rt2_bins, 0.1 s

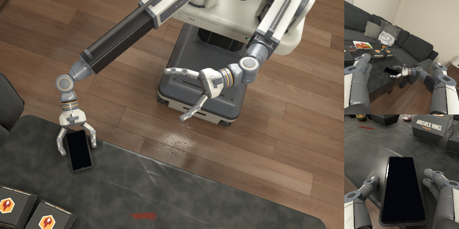R 805 -393 569, 71 45 -54, 59 -80 10, 94, tips 0 -56 145, 12 55 146, -12 55 146. L 621 -107 886, 64 -76 -7, -69 -62 38, 126, tips 0 75 145, 12 -74 147, -12 -74 147. Camera 1044 -77 1692, -40 -2 -91, -32 94 12

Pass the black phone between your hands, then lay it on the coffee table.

0 128 128 128 128 128 128 104 128 134 128 128 123 128 128 123 128 128 128 128 128 128 128 0 128 128 128 128 128 128 128 128 128
